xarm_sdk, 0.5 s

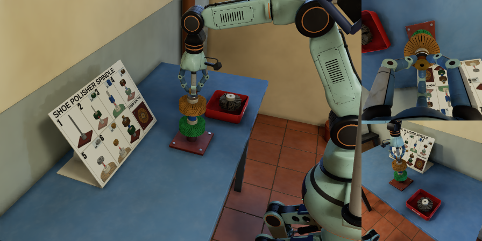R 480 74 235, 0 0 -100, 57 82 0, 24, tips 0 -19 146, 18 9 146, -18 11 146. Camera 56 994 815, 37 -73 -58, -89 -46 0
arm.set_servo_cartesian([479.9, 73.8, 235.1, -179.8, 0.2, 145.1])
arm.set_gripper_position(142)
arm.move_thumb(0.0, -19.0, 146.0)
arm.move_index(17.7, 9.3, 145.9)
arm.move_middle(-17.5, 11.1, 145.9)

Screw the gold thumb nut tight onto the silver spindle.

arm.set_servo_cartesian([480.6, 73.6, 236.1, -180.1, 0.1, 82.6])
arm.set_gripper_position(53)
arm.move_thumb(0.0, 1.0, 135.8)
arm.move_index(-7.7, -3.7, 130.4)
arm.move_middle(5.9, -4.5, 130.5)
